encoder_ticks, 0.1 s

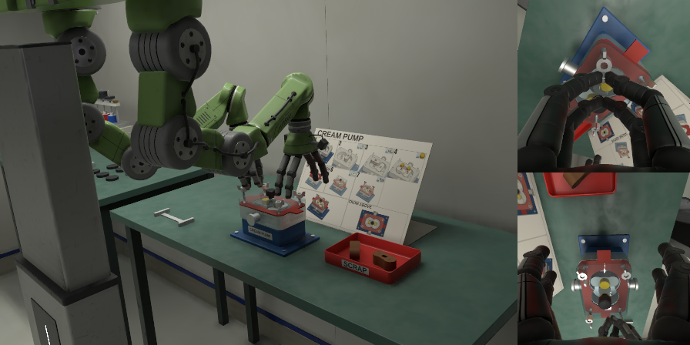R joints -10 -12 69 57 118 150 -52, 495 -126 1040, 0 0 -100, -100 -1 0, 126, tips 18 -74 147, 18 74 146, -18 74 146, -18 -74 146. L joints -18 -7 41 87 127 147 -4, 472 47 1018, 10 -14 -99, 82 58 0, 0, tips 19 7 146, 18 -8 147, -18 -6 146, -18 4 146. Torso joints 844. Base. Camera -444 -1004 1465, 64 71 -29, 73 -68 -7
1934,1908,2832,2697,3391,3754,1455,126,18,-74,147,18,74,146,-18,74,146,-18,-74,146,1849,1963,2516,3036,3492,3723,2004,0,19,7,146,18,-8,147,-18,-6,146,-18,4,146,844,0,0,2048

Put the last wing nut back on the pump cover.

1934,1907,2833,2697,3391,3754,1455,126,18,-75,146,18,74,146,-18,74,146,-18,-74,146,1849,1965,2498,3044,3507,3704,2019,0,19,-8,139,18,15,135,-18,12,136,-18,-16,135,844,0,0,2048
